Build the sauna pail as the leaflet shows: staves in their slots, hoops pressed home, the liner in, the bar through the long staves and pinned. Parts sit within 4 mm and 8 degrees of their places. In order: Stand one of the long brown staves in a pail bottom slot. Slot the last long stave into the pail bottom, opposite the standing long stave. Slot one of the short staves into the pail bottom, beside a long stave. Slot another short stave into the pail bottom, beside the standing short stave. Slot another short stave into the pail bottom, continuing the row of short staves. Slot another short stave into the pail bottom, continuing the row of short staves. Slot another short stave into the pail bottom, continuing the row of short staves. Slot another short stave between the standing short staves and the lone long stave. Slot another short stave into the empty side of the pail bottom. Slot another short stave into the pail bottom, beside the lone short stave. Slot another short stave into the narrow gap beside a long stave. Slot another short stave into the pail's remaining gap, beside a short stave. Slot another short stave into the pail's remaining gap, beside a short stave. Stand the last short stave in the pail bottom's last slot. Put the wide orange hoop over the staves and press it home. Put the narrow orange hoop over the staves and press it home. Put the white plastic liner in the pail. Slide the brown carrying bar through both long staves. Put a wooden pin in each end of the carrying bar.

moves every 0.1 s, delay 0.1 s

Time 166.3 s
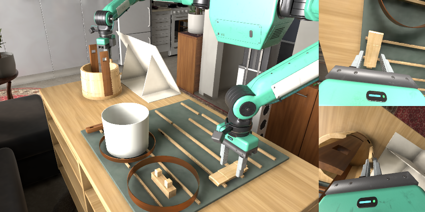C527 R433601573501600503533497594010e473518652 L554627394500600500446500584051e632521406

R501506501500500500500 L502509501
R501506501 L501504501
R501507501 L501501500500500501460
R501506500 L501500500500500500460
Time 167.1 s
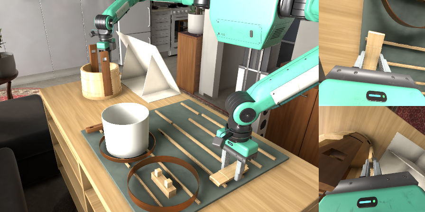C527 R433605573501600503533497594010e472519650 L554630395500600500445500583041e631524406

L500499500
hold
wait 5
L499499501
hold
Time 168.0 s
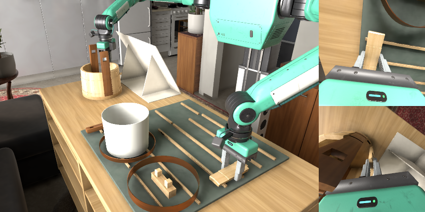C527 R433605573501600503533497594010e471519650 L554630394500600500446500584041e631524406

hold
hold
R500499501
hold
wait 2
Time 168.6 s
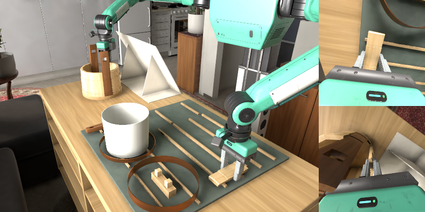C527 R433605573502600503533497594010e472519650 L554630395500600500446500584041e631524406

R501499500500500500500
hold
hold
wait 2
R502499501500500500518 L500487501
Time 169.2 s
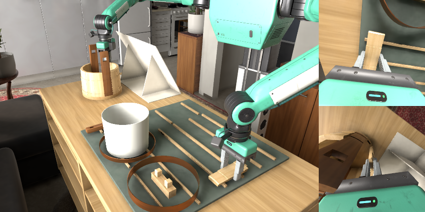C527 R433605573502600503533497594010e472519650 L554630395500600500446500584041e631524406

L498476504500500501500
L489471517500503504500
R501497500 L480473530500505506500
R501489500500500501500 L471477538500506508500
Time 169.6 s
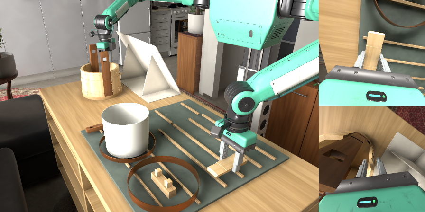C527 R433605573502600503533497594028e472519650 L551622398497600500447499585041e633520406

R502480499 L468482543501508509500e485493502
R504468496500502499500 L468484543500508509500
R508460491501505497500 L468485541500508509500
R517463479502511493500 L469485542500508510500
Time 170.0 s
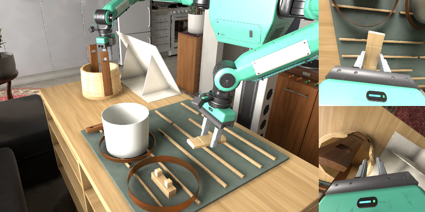C527 R433597572502600503534497594028e473518652 L537614415485599500457493590041e628516406

R525470467503517490500 L470485543499507510500e480495504
R528472461504519488500e483486467 L470485542499507510500e475495506
R529473461505520487496e484484465 L469485541499508509500
R528476460506520487500 L468485541498507510500
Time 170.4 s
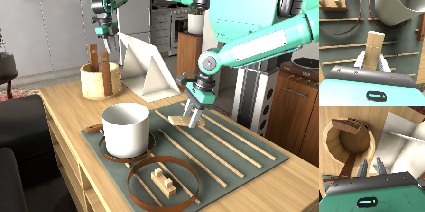C527 R443583560516599505553487584028e468513643 L523608433471596501469489594041e619514408

R527479458506520488500 L469485542498507510500
R524481455508520488500 L470484542498507510500
R519482453509520487500 L471484541498507510500
R514484450510520487500 L471485541497507510500
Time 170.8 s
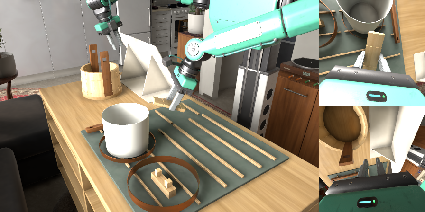C527 R454574542536593507571468562024e462508626 L508601451458591502481489598041e608514411

R510485448511519487500e491494440 L472486541497507510500e471501514
R506488446512518488500 L471486542497507510500
R503490445512518489500 L470486542497506510500
R499492447513517489500 L470486542496506509500
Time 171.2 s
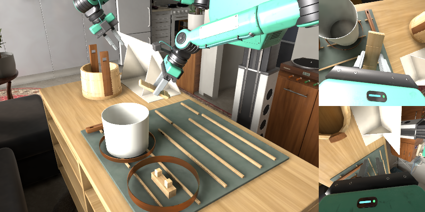C527 R458568519555583509577445532024e459506601 L495595469446584503493492599041e595514417

R497494451513515489500 L471484541496506509500
R503501460511512491500 L474484537497505509500
R510507469509509493500 L478485531497505508500
R513509484505505496500 L485488522498503506500
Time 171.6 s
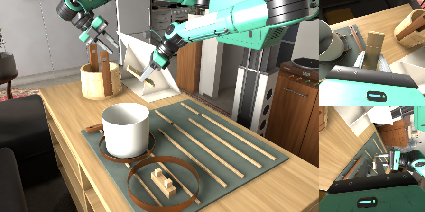C527 R457566497570571510571429503024e461511575 L481589487435576504502497600041e581517425

R513508496 L491491514499502503500
R509504501 L497495507
L500497503
L501499500500500501500
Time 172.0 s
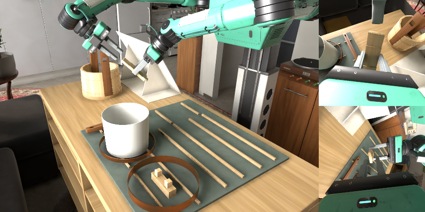C527 R462570493573568510568427496024e462513570 L476586494432573504506500600041e576516429

hold
hold
L502499500
hold
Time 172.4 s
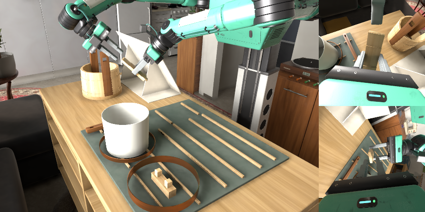C527 R462570493573568510568427496024e462514570 L475586494431572504506500600041e576517429

hold
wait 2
L502499499
L503499499
hold
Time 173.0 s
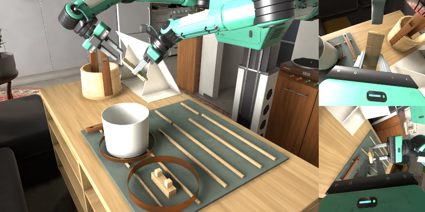C527 R462570493573568510568427497024e462514570 L475586493431572504506500600041e576517429

hold
hold
R506503501
R510508501500501501500
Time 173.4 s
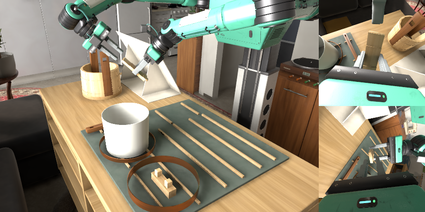C527 R462570493573568510568427497024e462513570 L476586493431572504506500600041e577517429

R513511501
R513511500
R512510499
R510508499
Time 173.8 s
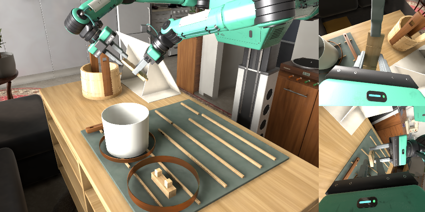C527 R466574493573568509569427496024e461515572 L476586493431572504506500600041e577517429

R507504500
hold
hold
R501499500501500500476
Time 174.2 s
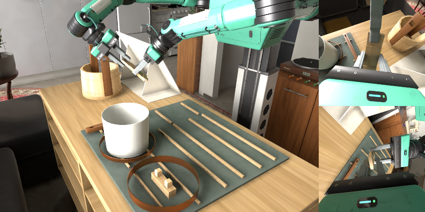C527 R468577493573568509569427496024e461516573 L476586493431572504506500600041e577517429

hold
hold
hold
L502499501500500500514
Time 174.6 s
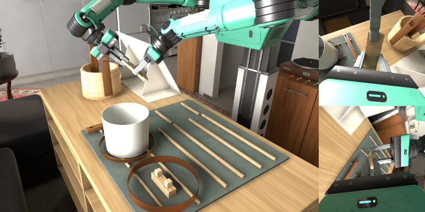C527 R468577493573568510569427495010e461516572 L476586493431572504506500600041e577517429

L502499501500500500510
hold
hold
hold
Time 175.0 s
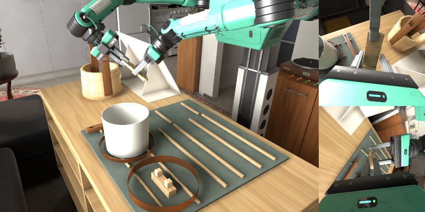C527 R468577493573568510569427495010e461516572 L476586494431572504506500600051e577517429

hold
L510490499
R500498501 L521482497500499499500
R492493503 L533480488502497496500e521480486
R484487507498499501500 L540484479505494492500e528480482
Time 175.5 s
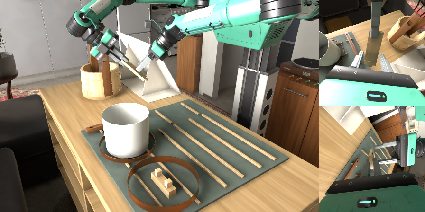C527 R467576493573568510569427495010e461516572 L482581492432573504505499600051e579514427

R485484523494494504500 L542495470507491488500e533484480
R490483541489489508500 L541505463508488485500
R492482551487487509500 L540509459507487484500
R492481553487486509500 L540509458506486484500
